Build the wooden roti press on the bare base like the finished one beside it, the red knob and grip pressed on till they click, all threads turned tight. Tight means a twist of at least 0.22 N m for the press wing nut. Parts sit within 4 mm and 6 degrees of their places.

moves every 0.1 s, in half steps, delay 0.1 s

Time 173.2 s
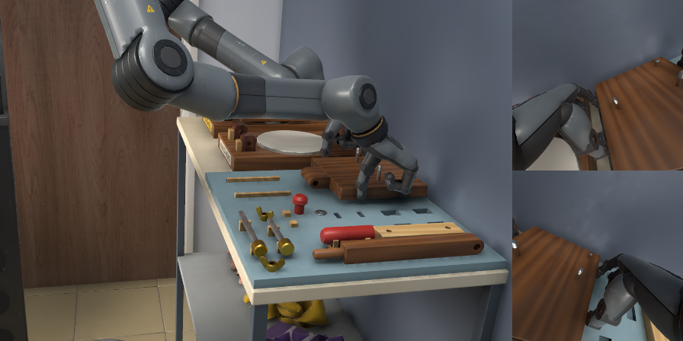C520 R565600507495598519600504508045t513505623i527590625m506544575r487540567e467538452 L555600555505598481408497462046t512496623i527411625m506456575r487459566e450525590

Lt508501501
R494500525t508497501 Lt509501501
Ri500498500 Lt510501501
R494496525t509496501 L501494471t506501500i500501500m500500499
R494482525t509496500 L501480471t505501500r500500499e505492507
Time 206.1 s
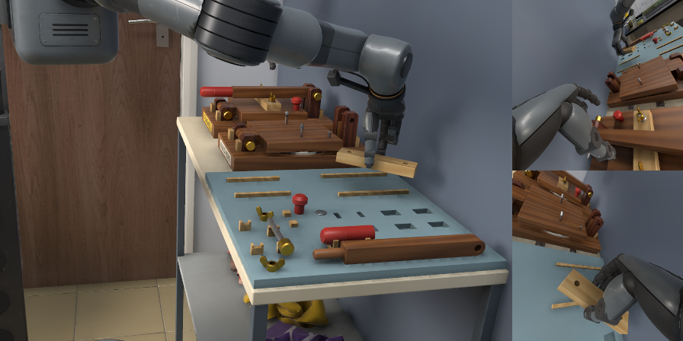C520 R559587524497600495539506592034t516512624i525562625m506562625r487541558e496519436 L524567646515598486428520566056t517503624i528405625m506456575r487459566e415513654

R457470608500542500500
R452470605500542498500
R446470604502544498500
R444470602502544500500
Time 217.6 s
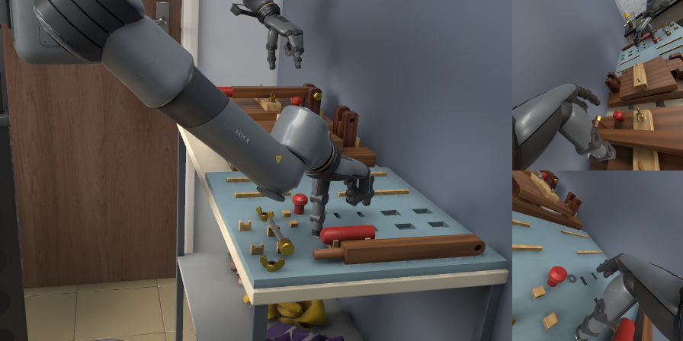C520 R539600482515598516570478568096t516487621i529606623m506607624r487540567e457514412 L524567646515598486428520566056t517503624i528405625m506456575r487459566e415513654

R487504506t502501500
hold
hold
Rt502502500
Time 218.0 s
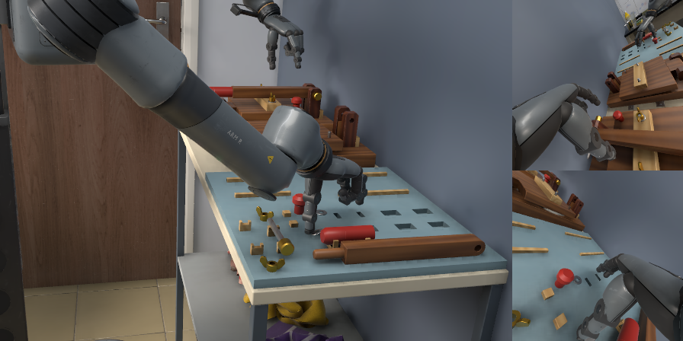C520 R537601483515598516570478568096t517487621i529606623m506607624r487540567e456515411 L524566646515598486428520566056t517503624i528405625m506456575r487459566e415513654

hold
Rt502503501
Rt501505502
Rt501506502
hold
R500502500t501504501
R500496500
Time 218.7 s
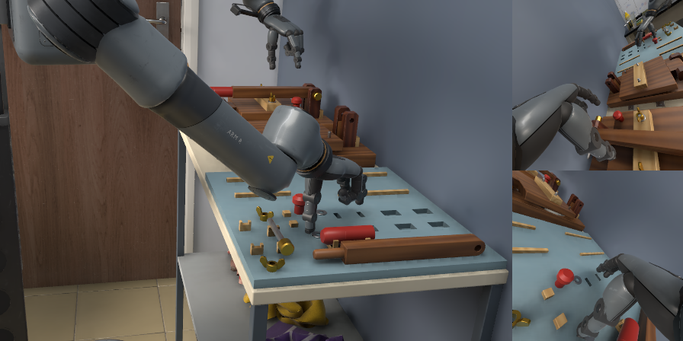C520 R537600483515598516570478568096t518489622i529606623m506607624r487540567e456514411 L524566646515598486428520566056t517503624i528405625m506456575r487459566e415513654

R500482500500500500500t501502500
R500476500t500498500
Rt499496500
Rt499496500
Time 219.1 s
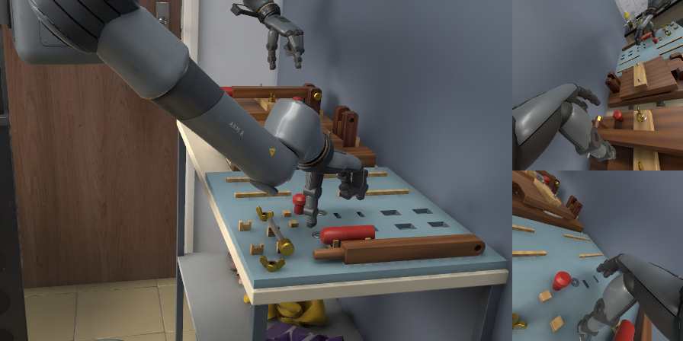C520 R537598483515598516570478568096t518491622i529606623m506607624r487540567e456511411 L524567646515598486428520566056t517503624i528405625m506456575r487459566e415513654

hold
hold
hold
Rm500488501
Rm500457489
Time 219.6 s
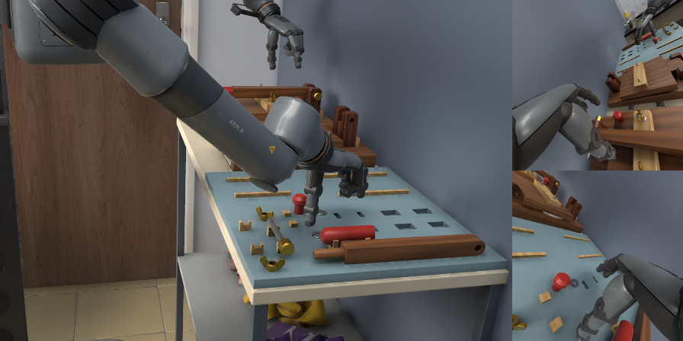C520 R537597483515598516570478568096t518487622i529606623m506607624r487540567e456511411 L524567646515598486428520566056t517503624i528405625m506456575r487459566e415513654

Ri500499500m500441465
Rm500454456
Rm500478465
hold
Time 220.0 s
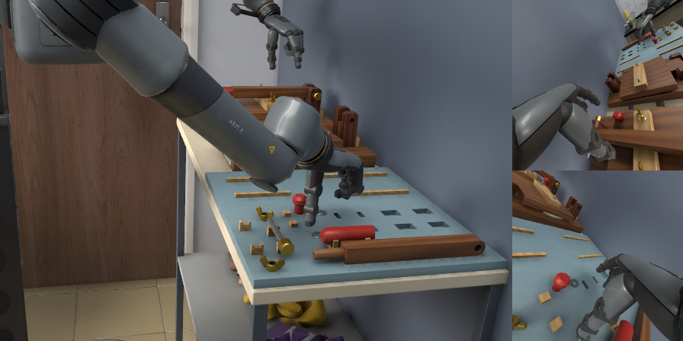C520 R537597483515598516570478568072t518487622i529605623m506547588r487540567e456511411 L524567646515598486428520566056t517503624i528405625m506456575r487459566e415513654

Rm500498493
Rm500500495
hold
hold
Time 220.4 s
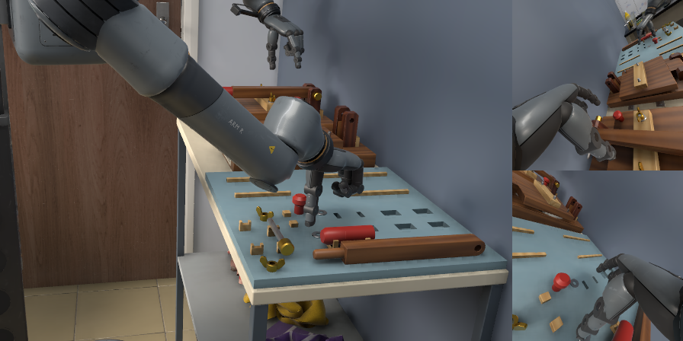C520 R537597483515598516570478568071t517487622i529605623m506544576r487540567e456511411 L524567646515598486428520566056t517503624i528405625m506456575r487459566e415513654

R501500504498498500500t499503501i500499501
R498502514495496505500t499512502i499489502
R496504523491494509500t499511501i498483499
R496504527489492510500t500510501i499486499
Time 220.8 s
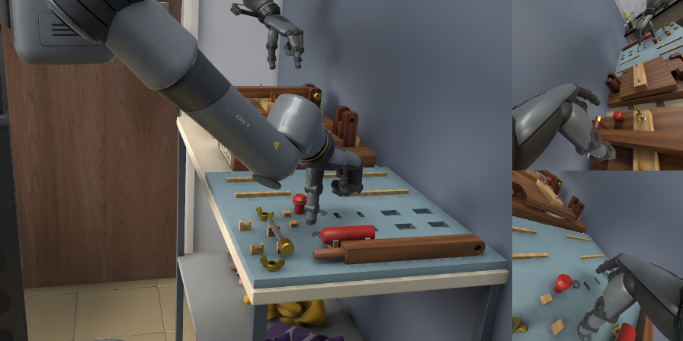C520 R537598485512598514569481570061t517494624i528599625m506544575r487540567e459509412 L524566645515598486428520566056t517503624i528405625m506456575r487459566e415513654

R497502521491492508500t500508498i499490493
R497502517491494508500t500511492i499490487
R493506519493494507500t500512486i499489486
R499502516493496507500t500511486i499490491
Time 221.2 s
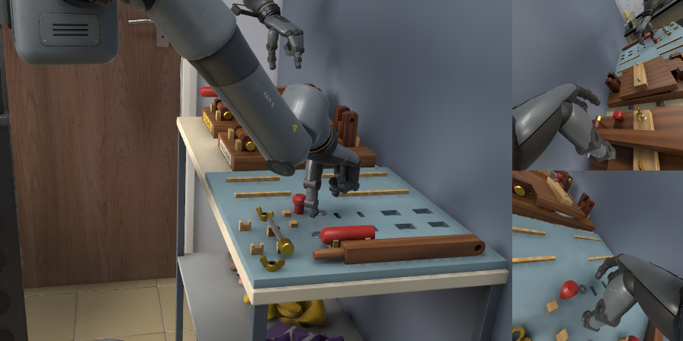C520 R536599490505600508566491575038t517508620i527581615m506544575r487540567e470500416 L524566646515598486428520566056t517503624i528405625m506456575r487459566e415513654

R498502512493496507500t500510491i499491497
R500500512493496505500t500509496i499496499e529480518
R496502515493494507500t501503499i500497500e525490514
R498504511493496507500t500504499
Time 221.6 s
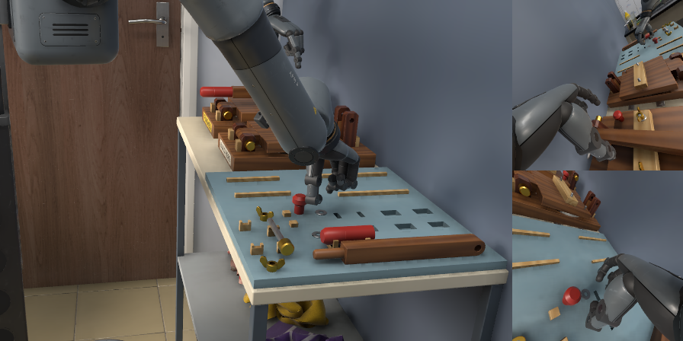C520 R535600493501600503564497577021t517520608i526571609m506544575r487540567e477495420 L524567646515598486428520566056t517503624i528405625m506456575r487459566e415513654

R499502506495498505500t501501499i500496499m500500499r500500499
Rt500499500i500499500m500499500r500499500
Rt500501500i500498499r500499500
Ri500501500m500500501r500500501
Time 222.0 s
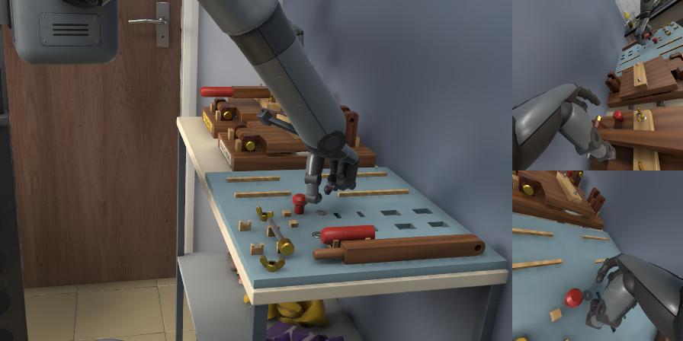C520 R534600494498600500562502578019t518521607i526569609m506544575r487540566e480494422 L524567646515598486428520566056t517503624i528405625m506456575r487459566e415513654

hold
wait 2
R498512502
R498526502
R500534500
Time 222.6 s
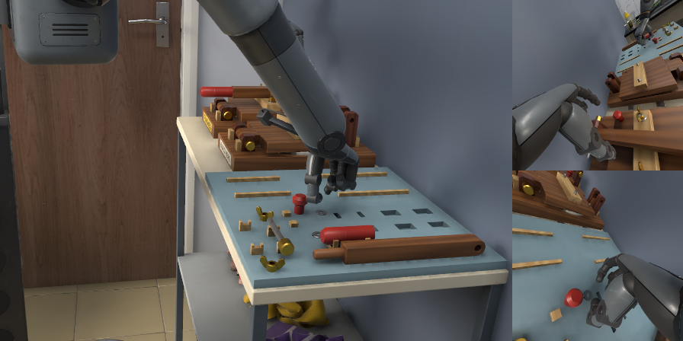C520 R534601494498600500562502578018t517523607i526570608m506544575r487540567e481495422 L524567646515598486428520566056t517503624i528405625m506456575r487459566e415513654

R500530500t500503500i500498500
R500524500t500505500i500496500
R498514500i500496500
R498506500i500496500
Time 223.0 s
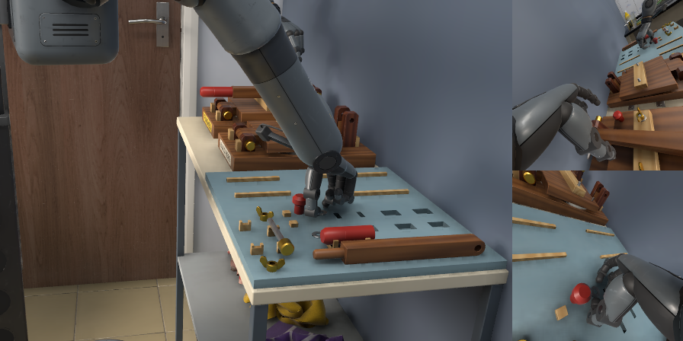C520 R534607494498600500562502578015t517525608i526568608m506544575r487540567e483500423 L524567646515598486428520566056t517503624i528405625m506456575r487459566e415513654

Rt500502500i500496500
Ri500496500
Rt500502500i500496500
Rt500503500i500496500
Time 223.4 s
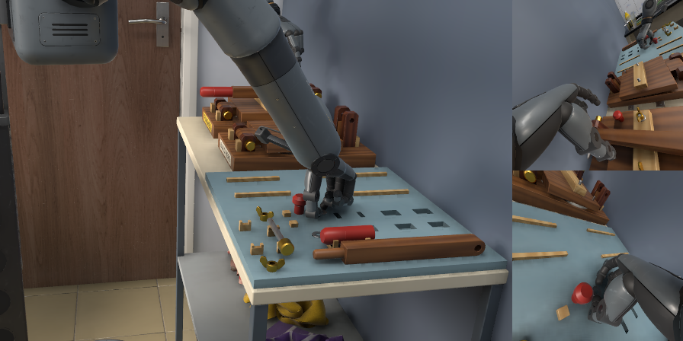C520 R534608494498600500562502578009t518528607i525563608m506544575r487540567e483500423 L524566646515598486428520566056t517503624i528405625m506456575r487459566e415513654

Ri500496501
Rt500503501i500496501
Rt500500499i500499500m500500499r500500499
Rt500503498i500498498m500500497r500500497
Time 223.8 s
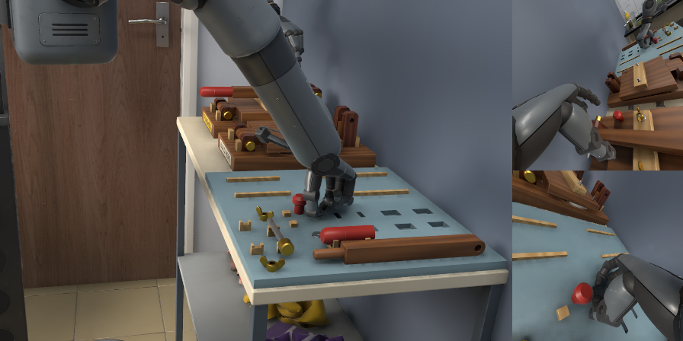C520 R534608494498600500562501578006t517529608i525560609m506544575r487540567e483500423 L524566646515598486428520566056t517503624i528405625m506456575r487459566e415513654

hold
R500500498t501505499i500496499m500500497r500500497
R500484500t501504499m500500497r500500497
R499464506502500498500m500500497r500500497
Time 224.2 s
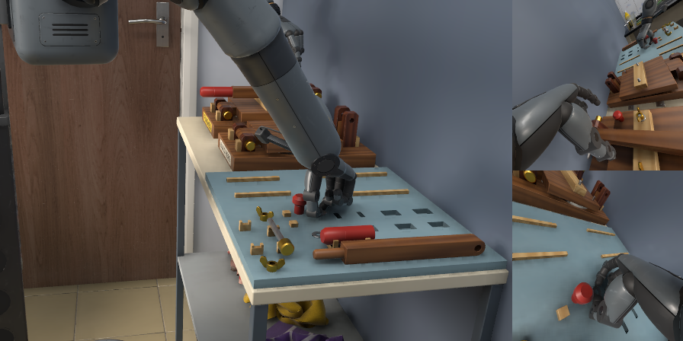C520 R534608494498600500562502578006t517530607i525560608m506544572r487540564e483500423 L524567646515598486428520566056t517503624i528405625m506456575r487459566e415513654

R496448527509500492500i500496498m500500497r500500497
R492442550516500489500
R486448575523500482500m500500497r500501498
R485454596529500477500
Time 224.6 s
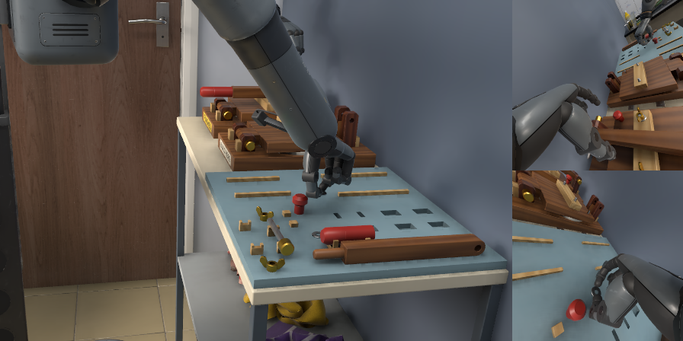C520 R534598500502600506562494578006t517530607i525560609m506544569r487540561e480495422 L524567646515598486428520566056t517503624i528405625m506456575r487459566e415513654

R483458606532500475500
R483458608532500475500m500500498r500501498
R481460608530500475500e527552516
R483462610527500477500e534558525
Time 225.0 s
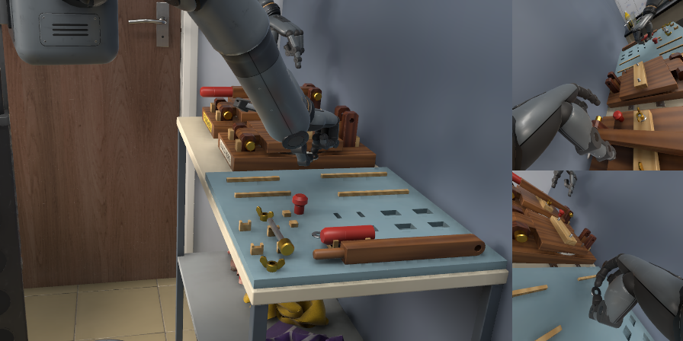C520 R531588522520594528559466573006t517530607i525560609m506544566r487541559e482502423 L524567646515598486428520566056t517503624i528405625m506456575r487459566e415513654

R484468612518500487500e542560536
R486472614e553554552
R487476618495500505500e569536576
R487480622482500513500e583510598
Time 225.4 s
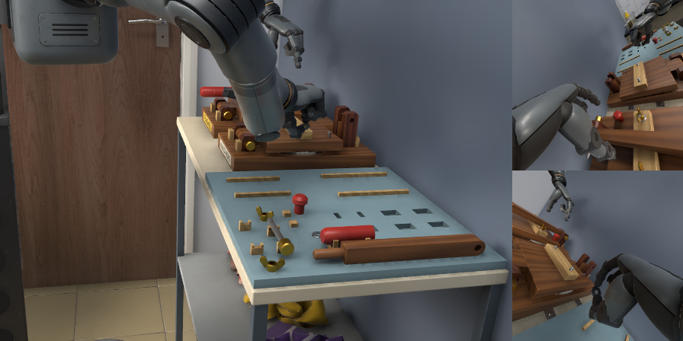C520 R528580547530587540555450567006t517530607i525560609m506544565r487542558e491514431 L524566646515598486428520566056t517503624i528405625m506456575r487459566e415513654

R488484624471500521500
R488490624464500526500
R488492624462500528500
R487496620464500528500e549448662
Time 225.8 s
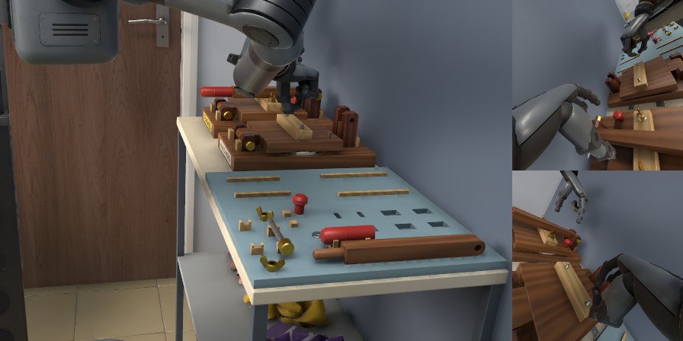C520 R526578573516596523560472575006t517530607i525560609m506544565r487542558e509513456 L524567646515598486428520566056t517503624i528405625m506456575r487459566e415513654

R488514599470500525500
R491534572479502518500
R494542537489502510500
R497540509
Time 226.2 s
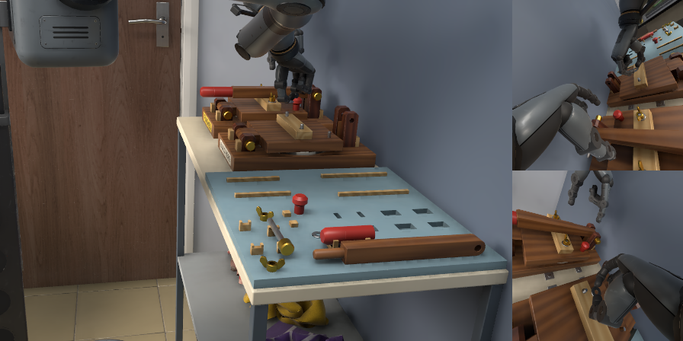C520 R523582593499600500562501578006t517530607i525560609m506544565r487542558e516507486 L524567646515598486428520566056t517503624i528405625m506456575r487459566e415514654

R500526498
hold
R500500500
Rt501504499i499495497
